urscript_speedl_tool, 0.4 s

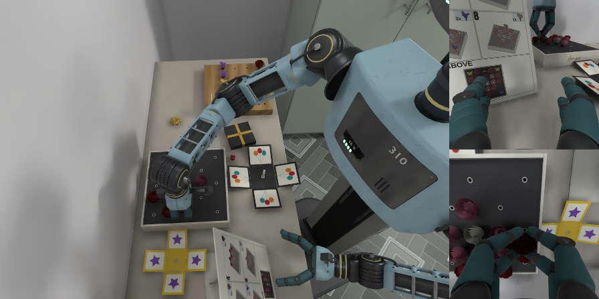R -124 777 285, 0 100 0, 5 0 -100, 4, tips 19 -8 128, 19 12 130, -19 6 127, -19 -11 130. L 162 827 153, -95 26 19, 20 0 98, 112, tips 19 66 131, 19 -66 131, -19 -66 131, -19 66 131. Base. Camera 1642, 0 85 53, 100 1 0

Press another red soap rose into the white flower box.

speedl(in_tool([-0.001, 0.000, 0.015, 0.00, 0.00, 0.00]), a=5) # right
rq_move(255) # right
set_thumb([0.000, 0.000, 0.000]) # right
set_index([0.000, 0.000, 0.000]) # right
set_middle([0.000, 0.000, 0.000]) # right
set_ring([0.000, 0.000, 0.000]) # right
speedl(in_tool([0.000, 0.000, 0.000, 0.00, 0.00, 0.00]), a=5) # left
rq_move(0) # left
set_thumb([0.000, 0.000, 0.000]) # left
set_index([0.000, 0.000, 0.000]) # left
set_middle([0.000, 0.000, 0.000]) # left
set_ring([0.000, 0.000, 0.000]) # left
set_base([0.000, 0.000, 0.000])
